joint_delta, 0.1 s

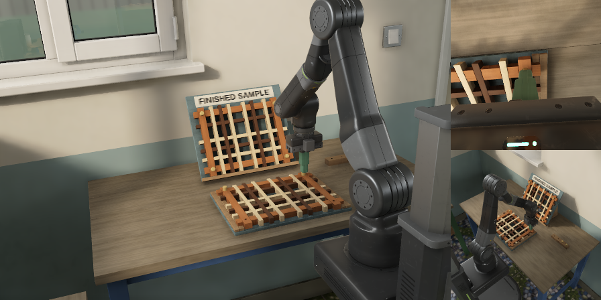R joints -9 33 101 0 47 9, 484 -1 852, 0 0 -100, 0 -100 0, 0. Torso joints 389. Base. Camera -788 621 1481, 90 -25 -36, -29 -95 -6

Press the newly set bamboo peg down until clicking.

R501508502501492498501 B500500500
